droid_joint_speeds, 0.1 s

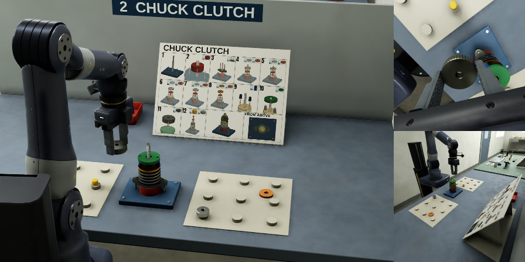R joints 14 12 102 0 66 -79, 391 -86 171, 0 -1 -100, 91 -42 1, 51. Torso joints 491. Base. Camera -1091 -385 1012, 88 5 -47, 6 -100 0

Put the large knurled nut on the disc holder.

[-0.44, 0.01, 0.46, -0.03, -0.47, 2.11, 0.65, 0.000, 0.000, 0.000, 0.00]
